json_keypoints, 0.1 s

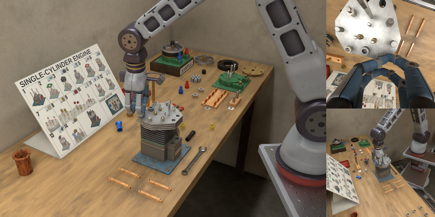R 784 -187 186, -1 -2 -100, 29 96 -2, 0, tips 18 11 137, 18 17 145, -18 4 142, -18 -5 142. Base. Camera 754 753 761, -5 -85 -52, -100 6 0
{"arm": {"points": [785.2, -184.3, 306.4, 781.4, -196.2, 186.7, 787.3, -177.0, 186.2], "thumb": [18.1, 11.0, 137.1], "index": [18.4, 16.7, 145.4], "middle": [-18.4, 4.3, 142.0], "ring": [-18.4, -4.5, 141.7]}, "base": [0.0, 0.0, 0.000]}

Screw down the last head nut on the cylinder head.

{"arm": {"points": [784.3, -184.7, 310.9, 780.6, -196.7, 191.2, 786.5, -177.6, 190.7], "thumb": [18.1, 5.4, 137.0], "index": [18.4, -7.3, 133.4], "middle": [-18.4, -8.7, 131.5], "ring": [-18.4, 9.0, 131.2]}, "base": [-0.1, -0.1, 0.000]}
